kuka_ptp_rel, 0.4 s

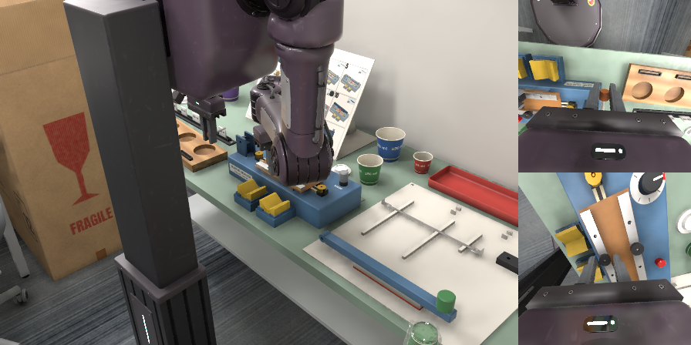R joints 1 -2 -59 87 28 -90 140, 302 87 94, 0 -1 -100, 94 -33 0, 31. L joints 48 78 -97 123 -51 -31 121, 249 295 129, 0 0 -100, 5 100 0, 17. Torso joints 947. Base. Camera -478 -742 779, 56 65 -52, 73 -68 -6

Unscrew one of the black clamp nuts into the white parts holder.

R: PTP_REL {A1 -0.39, A2 -0.23, A3 0.52, A4 -0.88, A5 -0.18, A6 1.01, A7 -0.33}
L: GRIP(0.0)
